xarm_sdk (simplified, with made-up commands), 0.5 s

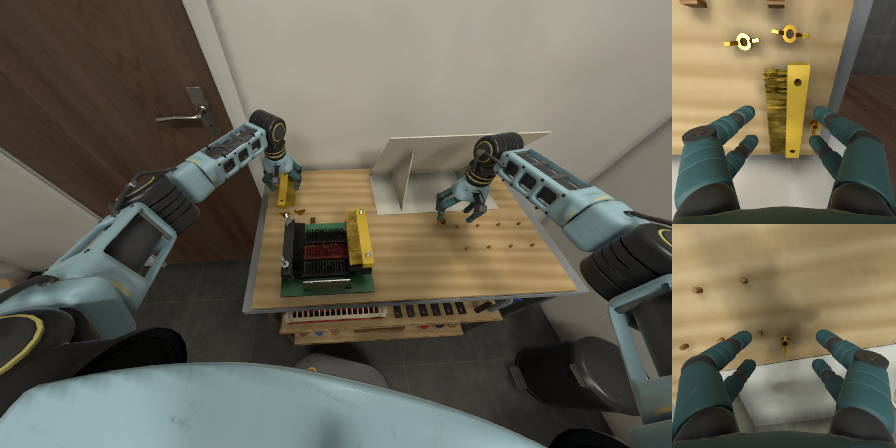R 601 -248 86, -1 0 -100, -8 100 0, 66, tips 18 -41 131, 19 41 131, -19 41 131, -19 -41 131. L 629 290 80, 14 4 -99, -25 97 0, 60, tips 19 38 131, 19 -38 131, -19 -38 131, -19 37 131. Base. Head 11 54. Camera 127 14 611, 57 12 -81, 20 -98 0
right.set_servo_cartesian([600.6, -248.1, 86.4, -179.9, -0.5, -175.4])
right.set_gripper_position(503)
right.move_thumb(18.1, -41.2, 130.7)
right.move_index(18.6, 41.1, 131.0)
right.move_middle(-18.6, 40.7, 130.7)
right.move_ring(-18.6, -41.2, 131.1)
left.set_servo_cartesian([628.7, 289.9, 80.0, 179.9, 8.2, -165.6])
left.set_gripper_position(454)
left.move_thumb(18.7, 37.8, 131.0)
left.move_index(18.6, -38.1, 131.2)
left.move_middle(-18.6, -38.0, 131.1)
left.move_ring(-18.6, 37.4, 131.2)
base.move(0.0, 0.0, 0.0)
head.move(11.4, 54.4)

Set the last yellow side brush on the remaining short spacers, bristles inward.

right.set_servo_cartesian([600.5, -247.5, 78.7, -179.9, -0.2, -175.4])
right.set_gripper_position(505)
right.move_thumb(18.1, -41.0, 130.7)
right.move_index(18.6, 41.2, 131.0)
right.move_middle(-18.6, 40.8, 130.7)
right.move_ring(-18.6, -41.1, 131.1)
left.set_servo_cartesian([628.6, 289.9, 80.0, 179.9, 8.2, -165.6])
left.set_gripper_position(455)
left.move_thumb(18.7, 37.7, 131.0)
left.move_index(18.6, -38.3, 131.4)
left.move_middle(-18.6, -38.5, 131.2)
left.move_ring(-18.6, 38.5, 131.3)
base.move(-0.1, 0.1, 0.0)
head.move(11.3, 54.4)
